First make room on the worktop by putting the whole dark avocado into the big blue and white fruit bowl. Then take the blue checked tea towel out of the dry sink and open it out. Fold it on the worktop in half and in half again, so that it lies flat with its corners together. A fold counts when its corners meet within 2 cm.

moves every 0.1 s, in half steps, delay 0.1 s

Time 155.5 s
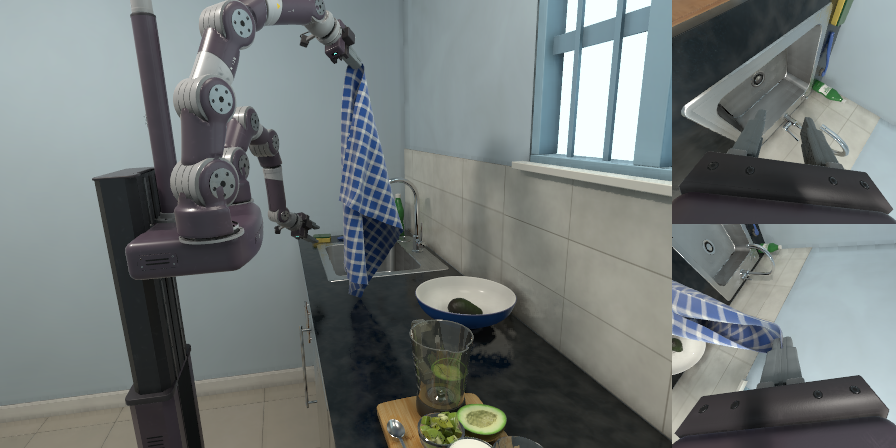C514 R516462571552548571506415553002e446453476 L474612664559549564506419558050e435515610

Re500496502 L616428431478560408500e496562528
L608452405468574429500
L590474385462584449500
L561492375459586466500
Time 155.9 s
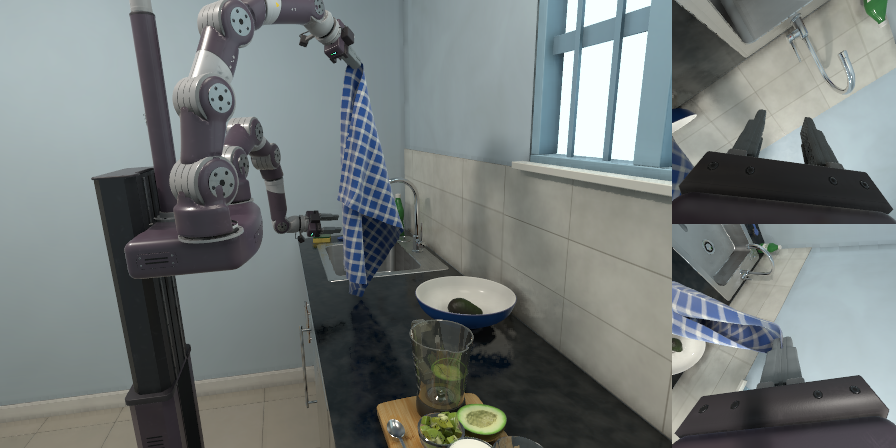C514 R515462571552548571506415553002e446452476 L498599648598509520490435575050e435527615

L529504374457584482500
L502512376458582497500
L479520386461578507500
L466526403465570515500
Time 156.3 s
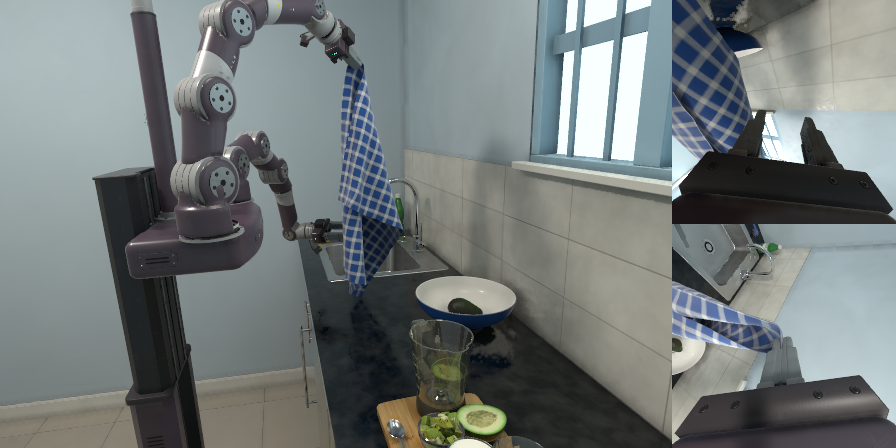C514 R516462571552548571506415553002e446452476 L503601622592496460535462585050e440540617

L459528416470562520500
L457526432476554522500e509546485
L460520449482544523500
L463516459486536521500
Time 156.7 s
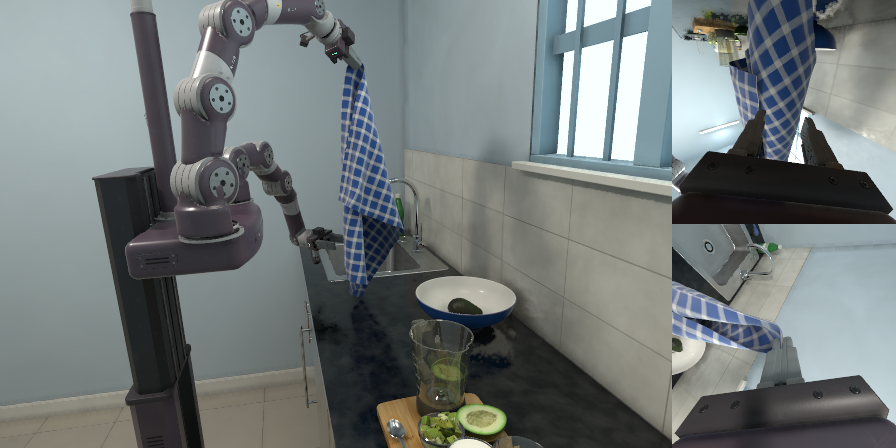C514 R516462571552548571506415553002e446452476 L495608606567495426573487567050e443551616

L470512471491528515500
L480508480493518509500
L489502489498508506500
hold
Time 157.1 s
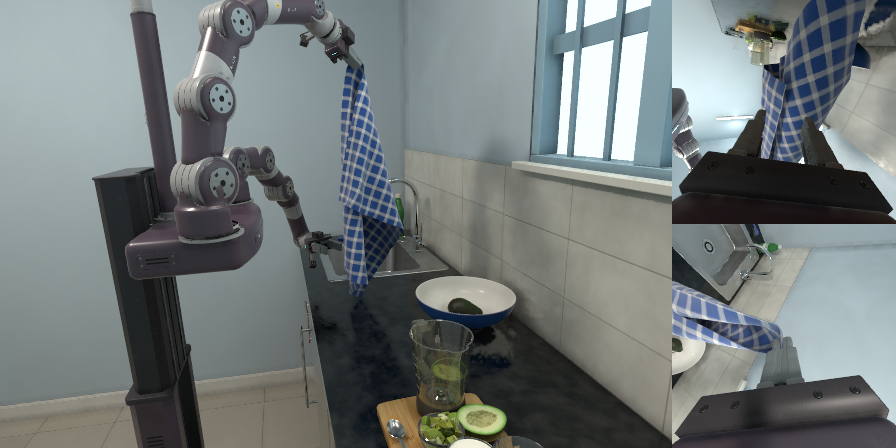C514 R516462571552548571506415553002e446452476 L489611601554496416584500554050e444555615

L498498498
hold
hold
L502500494502506500503
L509504491504512500492
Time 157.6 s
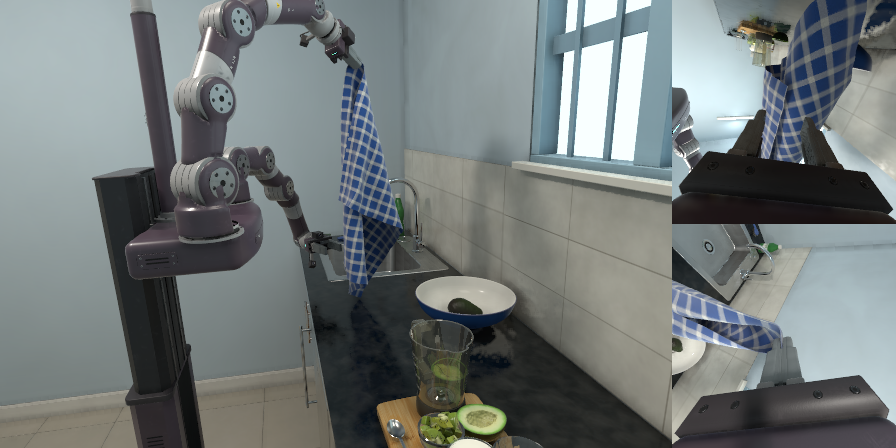C514 R516462571552548571506415553002e446452476 L489611601553497415585500553051e444555615

L513508485506516502500
L516510481508520503486
L518510475512526503500
L517512469512532505495
